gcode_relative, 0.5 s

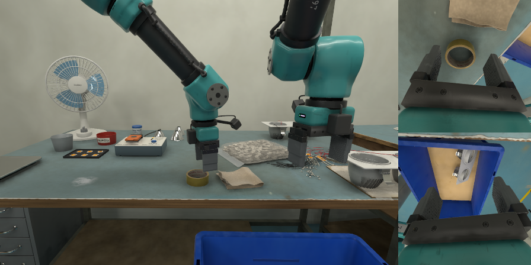R 694 -278 131, 0 -1 -100, 71 -71 0, 90. L 698 -9 64, 4 -4 -100, -71 -71 0, 76. Camera 223 -285 277, 82 52 -23, 53 -85 1

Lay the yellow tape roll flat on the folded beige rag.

T1 G91 G1 X0.0 Y0.1 Z0.0
T2 G91 G1 X-12.5 Y17.1 Z-20.5 A0.0 B0.0 C0.0 S89.6
